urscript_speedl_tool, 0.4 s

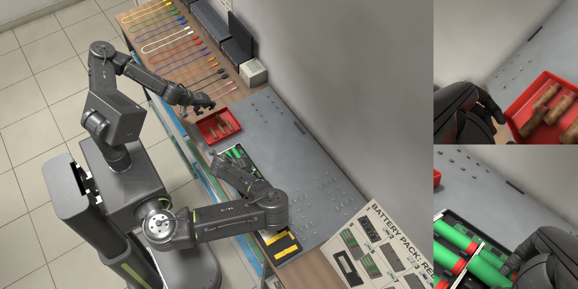R -3 1324 696, -8 99 13, 89 1 46, 6, tips 13 26 104, 13 52 105, 6 38 53, -8 36 47, -18 35 43. L -135 1269 937, 10 99 4, -92 10 -39, 13, tips 14 -21 90, 14 -57 92, 5 -36 62, -9 -34 55, -18 -32 50. Base. Camera 1370, -6 85 52, 100 7 0

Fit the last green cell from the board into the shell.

speedl(in_tool([-0.012, 0.002, 0.004, 0.00, -0.08, 0.00]), a=5) # right
rq_move(255) # right
set_thumb([0.000, 0.000, 0.000]) # right
set_index([0.000, 0.000, 0.000]) # right
set_middle([0.000, 0.000, 0.000]) # right
set_ring([0.000, 0.000, 0.000]) # right
set_little([0.000, 0.000, 0.000]) # right
speedl(in_tool([0.000, 0.000, 0.000, 0.00, 0.00, 0.00]), a=5) # left
rq_move(216) # left
set_thumb([0.000, 0.000, 0.000]) # left
set_index([0.000, 0.000, 0.000]) # left
set_middle([0.000, 0.000, 0.000]) # left
set_ring([0.000, 0.000, 0.000]) # left
set_little([0.000, 0.000, 0.000]) # left
set_base([0.000, 0.000, 0.000])
